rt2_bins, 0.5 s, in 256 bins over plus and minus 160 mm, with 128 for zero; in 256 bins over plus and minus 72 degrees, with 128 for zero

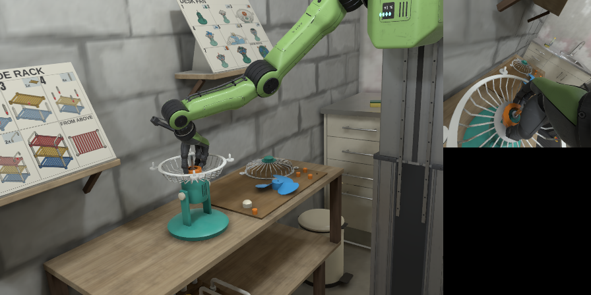R 421 -498 209, 5 -12 -99, -98 -18 -3, 48, tips 15 12 125, 24 75 125, 7 76 125, -10 43 56. Base. Camera 1187 446 613, -66 -70 -27, -71 70 -7

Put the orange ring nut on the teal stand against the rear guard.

0 129 129 128 122 128 107 167 129 128 129 128 128 128 128 128 128 128 128 128 128 128 128
